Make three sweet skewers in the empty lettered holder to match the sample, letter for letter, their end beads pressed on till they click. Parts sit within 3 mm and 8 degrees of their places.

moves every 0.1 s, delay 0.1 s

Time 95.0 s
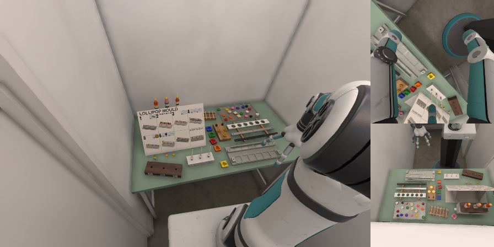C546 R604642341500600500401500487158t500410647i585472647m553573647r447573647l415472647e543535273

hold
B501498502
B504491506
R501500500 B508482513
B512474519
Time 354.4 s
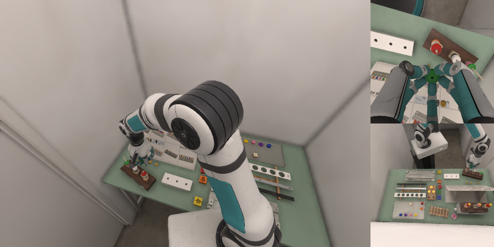C546 R439671350501600500448501585023t500480646i519494646m512516647r488516646l481494646e501548296

R467498504500503501500
R474498503500503501500
R482499501
R490499500501501501500
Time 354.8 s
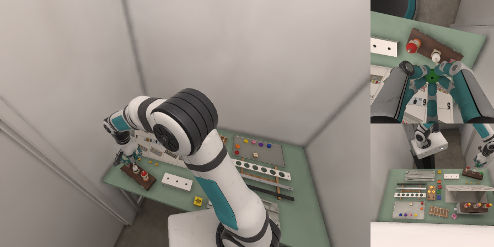C546 R427671352501600500451501587023t500480646i519494646m512516647r488516646l481494646e494553299

R496499500
hold
hold
hold
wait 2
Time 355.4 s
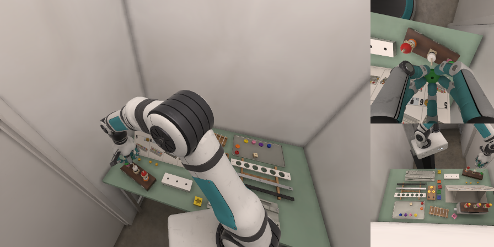C546 R425671352500600500451500587023t500480646i519494646m512516647r488516646l481494646e494554299

R503498499i487505493m489487491r510488493l513505493
hold
hold
hold
R501502499
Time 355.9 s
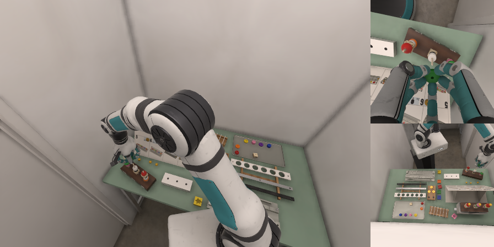C546 R426671352500600500451500587023t500480646i519494646m512516647r489516647l481494646e494553299

R501505499
R502509499
R501512499
R501514500r510487491
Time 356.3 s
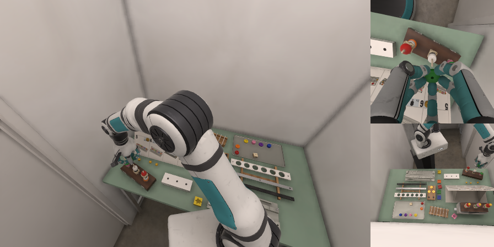C546 R426674352500600500451500587023t500480646i519494646m512516647r489516647l481494646e493555300

R501513500
R501510499
R502508499
R502507499
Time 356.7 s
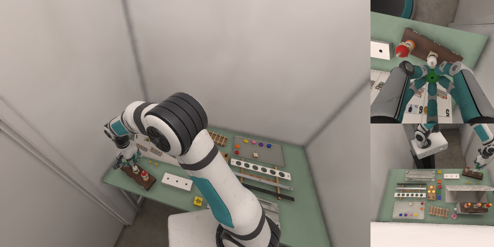C546 R426680352500600500451500587023t500480646i519494646m512516647r489516647l481494646e491557301

R501505499
R501503499
R501501499
hold
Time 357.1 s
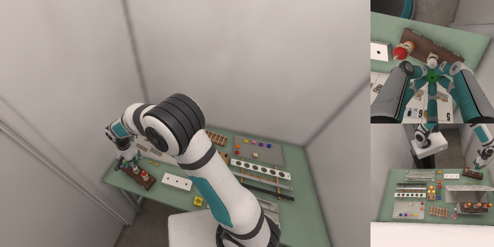C546 R426682352500600500451500587023t500480646i519494646m512516647r489516647l481494646e490558302

hold
R501501499
R501504499
R501508499
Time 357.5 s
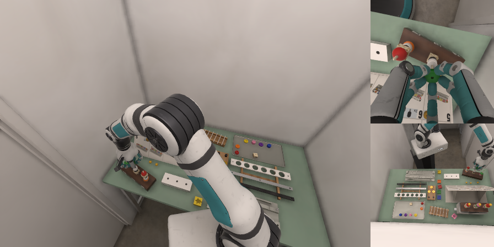C546 R426683352500600500451500587023t500480646i519494646m512516647r489516647l481494646e490558302

R501511499
R501512499
R501510499
R501509499
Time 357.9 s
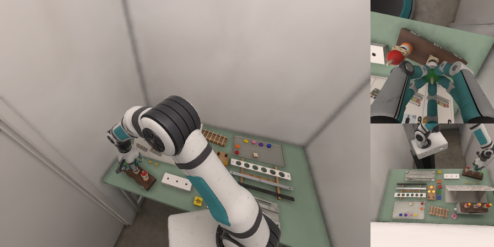C546 R426689352500600500451500587023t500480646i519494646m512516647r489516647l481494646e488560303

R501507499
R501504499
R501502499
hold
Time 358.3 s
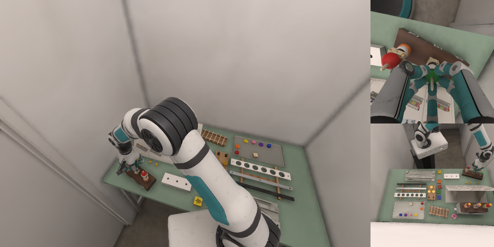C546 R426691352500600500451500587023t500480646i519494646m512516647r489516647l481494646e487562304

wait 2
Rt500505498i494502497m494493496r505493496l507503497
Rt500499500i499500500m500499500r500499500l501500500
Ri501500500m500501500r500501500l499500500
Rm500501500r500501500
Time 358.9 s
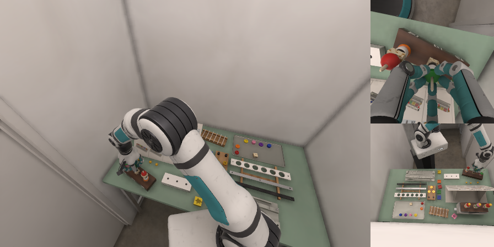C546 R426691352500600500451500587025t500479647i520494646m512517647r488517647l480493647e487562304

Rt500500499i501500499m500501499r500501499l499500499
Rt500499499
Rt500495499i505498499m503504499r497504499l495498499
Rt500493500i506498500m505506499r495506499l494498500
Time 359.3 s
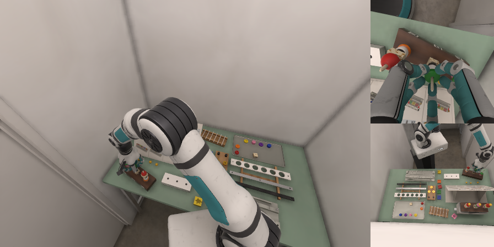C546 R426691352500600500451500587028t500478646i521494646m513518647r487518647l479493646e487562304

Rt500495501i506498501m504505500r496505500
Ri503499501m502502500l497499501
R501497500
R501495499
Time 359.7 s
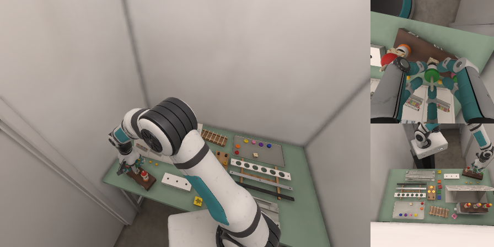C546 R426691352500600500451500587040t500472647i526492646m517523646r483523646l474491646e487562304

R501489499
R502483499
R501477500
R501473499
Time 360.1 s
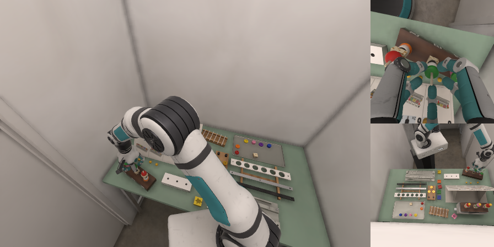C546 R426686352500600500451500587040t500472647i526492646m517523646r483523647l473491646e489559302

R501473499
R501480499
R501488500
hold
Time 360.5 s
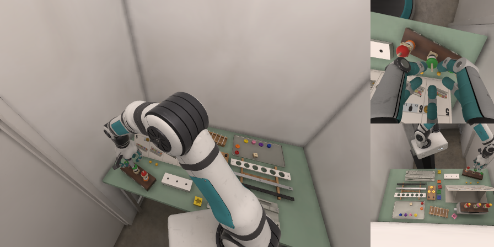C546 R425677352500600500451499587040t500472647i526492646m517523646r483523647l473491646e492556300

R501498499
hold
hold
R506499498t500502500i498501501m498498501r502497500l503501500
R512499498t500504499i497501499m498497499r502496499l504501499
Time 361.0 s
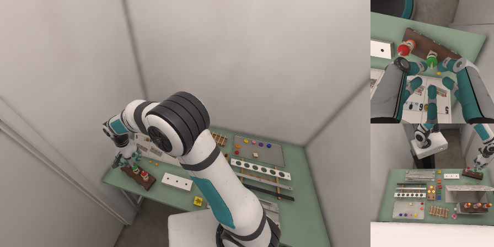C546 R426676352500600500451500587040t500472647i527492646m517523646r483523647l473491646e492555300

R520498497500499500500t500502500i500500501m499500500r501499500l501500500
R528499496500498500500i498500499m499499499r501499499l501500499
R538499494500498500500i500500501m500500501r500500501l500500501
R545499492500497500500i499500500
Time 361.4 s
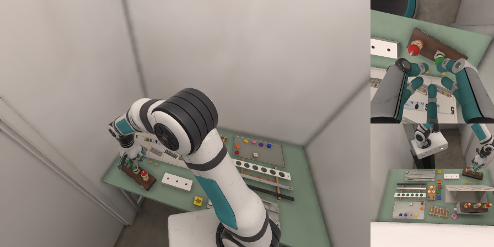C546 R435676351500600500450500586035t500475647i525492646m515521646r485521646l476492646e499550298

R551498492500497500500
R554498492500497500500
R556499492500497500500
R556500492500496499500
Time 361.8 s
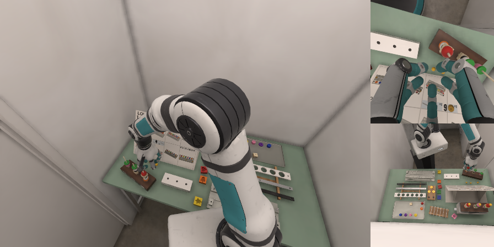C546 R456676348499600500446499584035t500474647i525492647m515521647r485521647l476492647e511543293

R556499492500496499500
R555499492500497499500
R555500495500497499500
R556500497500496499500
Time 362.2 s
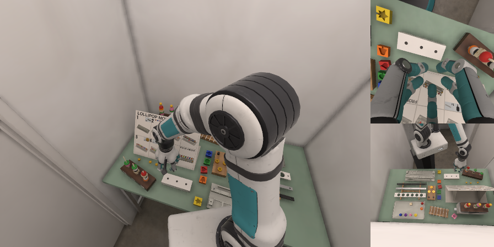C546 R480676345499600500442499581035t500474647i524492647m515521647r485521647l476492647e522539287

R556501501500496500500
R557503505500497499500
R556505508500497499500
R555505511500497499500
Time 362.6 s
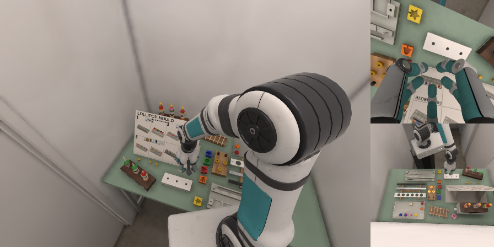C546 R504677346499600500437499578035t500474647i524492647m515521647r485521647l476492647e529537285

R555505514500496499500
R554506516500496499500
R553506519501497499500
R552506522501497499500
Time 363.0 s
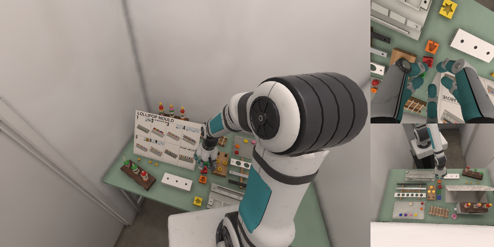C546 R526680351499600500433499574035t500474647i524492647m515521647r485521647l476492647e535538289

R551507523500497499500
R550507524500497499500
R549507526501496499500
R549506528501496499500
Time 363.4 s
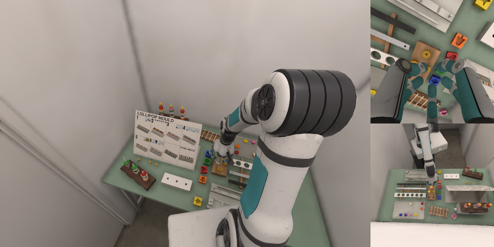C546 R548683361499600500430499571035t500474647i524492647m515521647r485521647l476492647e542542299

R548507529500497499500
R547507530500497499500
R546507532501496499500
R545507532501496499500
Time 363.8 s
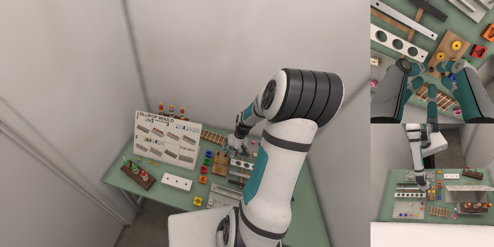C546 R568686373499600500426499567035t500474647i524492647m515521647r485521647l476492647e551548310

R544507533500497499500
R544507534500497499500
R543508534501497499500
R543509533501497499500
